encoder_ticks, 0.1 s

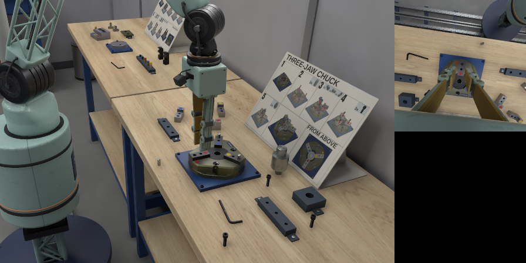R joints 44 22 118 0 39 -45, 477 -437 111, 2 -1 -100, -2 100 -1, 30. Torso joints 28. Base. Camera 53 -1352 717, 35 79 -50, 92 -39 3
2553,2296,3395,2051,2488,1530,30,28,0,0,2048

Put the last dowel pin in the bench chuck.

2564,2270,3463,2048,2459,1522,30,28,0,0,2048
